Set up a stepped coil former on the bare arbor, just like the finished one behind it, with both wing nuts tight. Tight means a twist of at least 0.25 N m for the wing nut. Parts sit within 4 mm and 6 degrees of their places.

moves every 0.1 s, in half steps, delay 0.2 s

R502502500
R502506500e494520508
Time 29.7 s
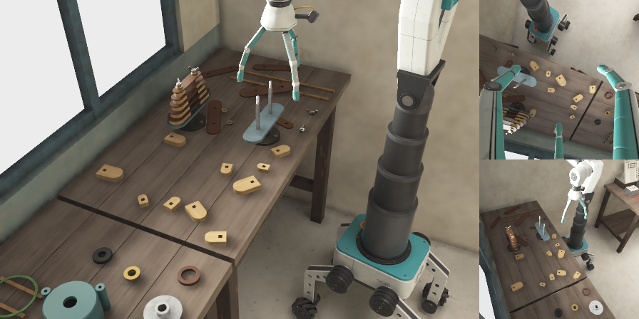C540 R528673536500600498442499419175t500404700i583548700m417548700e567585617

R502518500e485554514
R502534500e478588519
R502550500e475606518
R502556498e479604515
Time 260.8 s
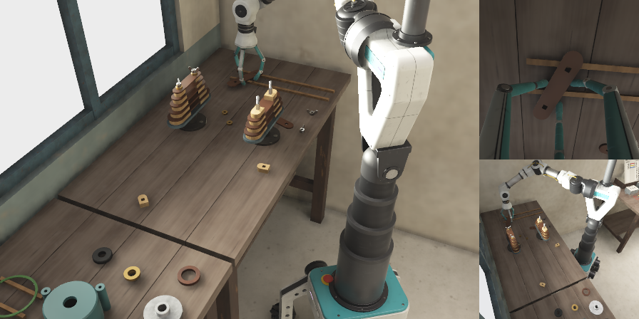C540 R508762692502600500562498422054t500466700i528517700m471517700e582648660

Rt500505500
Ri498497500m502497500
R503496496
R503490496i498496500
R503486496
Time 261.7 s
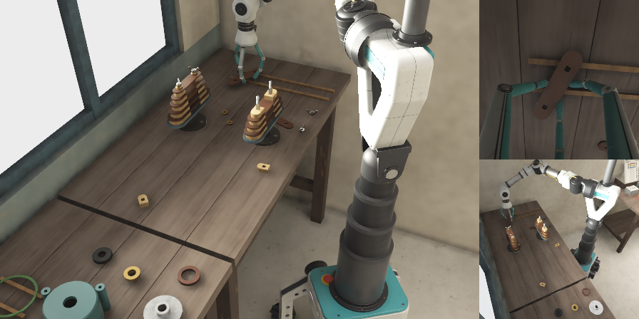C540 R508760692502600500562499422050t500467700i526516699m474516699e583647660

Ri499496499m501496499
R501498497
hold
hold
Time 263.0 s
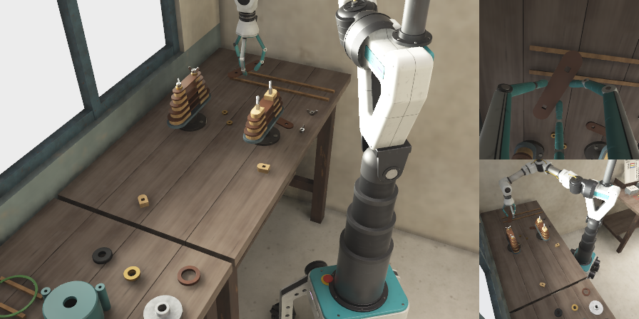C540 R509745681501600500567499425050t500466700i526516699m473516699e591645659

R523388357499478498500e538480490
R527394360499478498500e530486492
R527414360497478499500e520494495
R524436359497478499500e506498499
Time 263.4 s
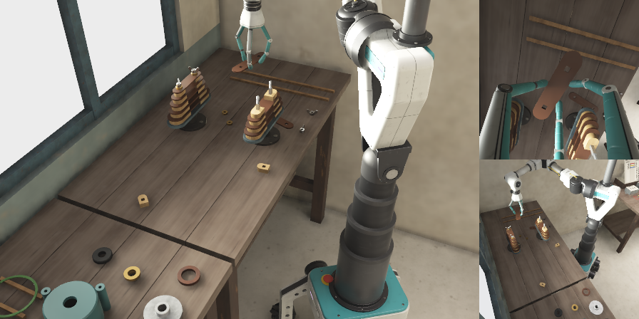C540 R513724657501600501576500435050t500466700i526516699m473516699e602640657

R524462359497478499500e492500502
R524482359499478498500e480502505
R521494371499480498500e472504507
R517498391499482498500e466506508
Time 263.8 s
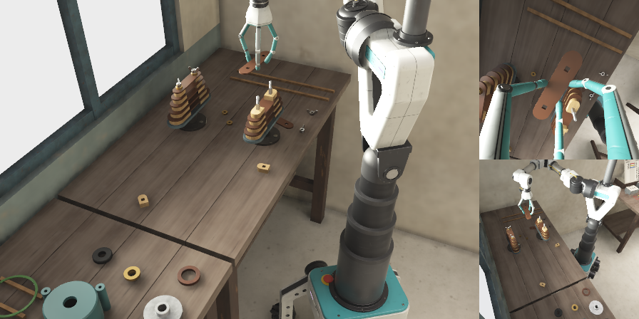C540 R518713632500600502584501446050t500466700i526516699m473516699e604639656

R512500425e474506506
R506500454497494499500
hold
hold
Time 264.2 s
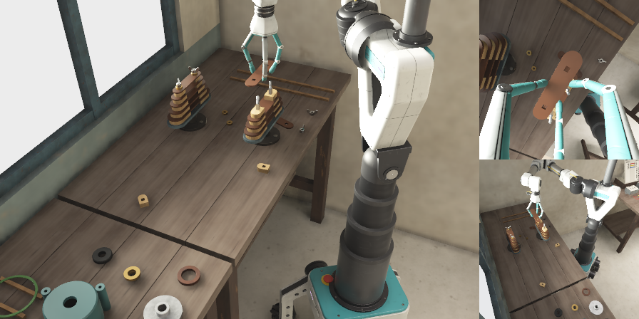C540 R521713615501600502589500454050t500466700i526516699m473516699e598640658

hold
hold
hold
Ri500496500
hold
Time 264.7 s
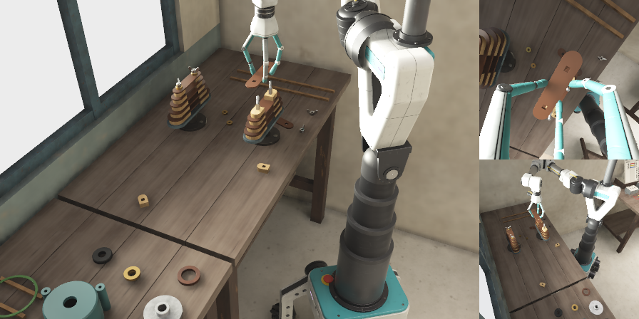C540 R521713613501600501589500455050t500466700i526516699m473516699e597640658

hold
R502502490
R505504482
R506510466
R509514451501498502500
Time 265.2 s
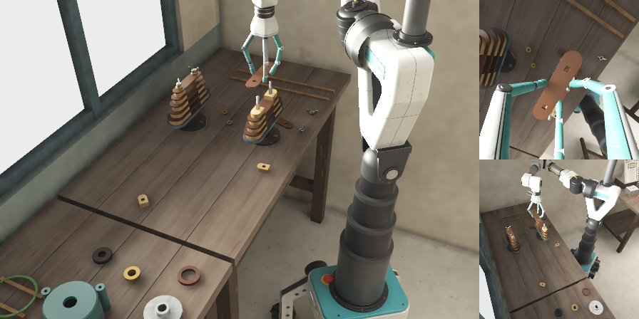C540 R521713613501600501589500455051t500466700i526515699m473516699e597640658

R509514442
R508512440
R507508452
R506506466
